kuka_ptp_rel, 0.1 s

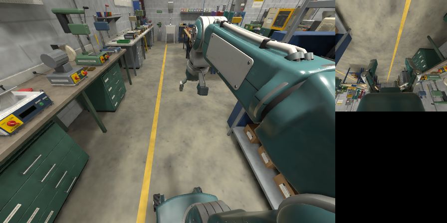R joints 0 -12 96 0 76 0, 402 0 397, 34 0 -94, 0 100 0, 60. Base. Head -8 42. Camera 24 143 630, 74 -10 -67, -14 -99 0

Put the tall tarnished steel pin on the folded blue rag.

SET_base({forward 2.7, left -0.4, turn_left 0.03})
